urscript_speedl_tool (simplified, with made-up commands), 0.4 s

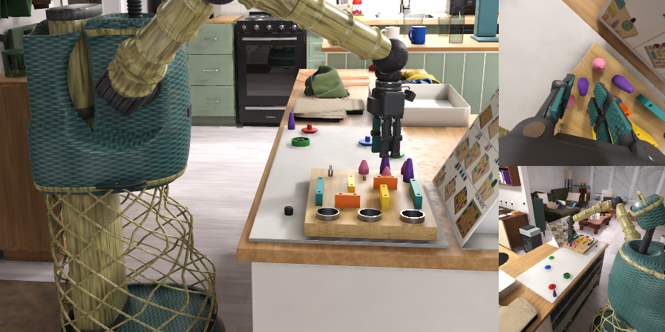R 335 451 1586, 0 100 1, 23 0 -97, 36. Base. Camera 562, -1 30 95, 100 2 0

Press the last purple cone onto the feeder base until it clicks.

speedl(in_tool([-0.010, -0.079, -0.058, -0.02, 0.00, 0.00]), a=5)
rq_move(164)
set_base([0.000, 0.000, 0.000])
